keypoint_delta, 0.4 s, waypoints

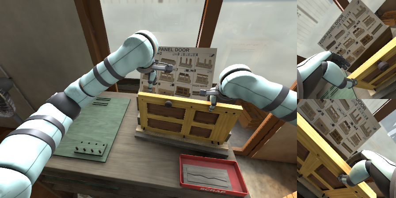R 250 364 400, 0 100 -1, 25 1 97, 16, tips 12 23 104, 19 52 105, 5 52 105. L 7 285 439, 0 100 0, -17 0 -99, 36, tips 13 -15 105, 20 -63 105, 6 -63 106. Base. Head 14 36. Camera 1459, -1 63 78, 100 2 0

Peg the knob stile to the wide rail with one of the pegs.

R498501500505499515497499486t504523492i499489496m500490495 L373500444506500498492500500t500500500i500500500m501500500 B500500500
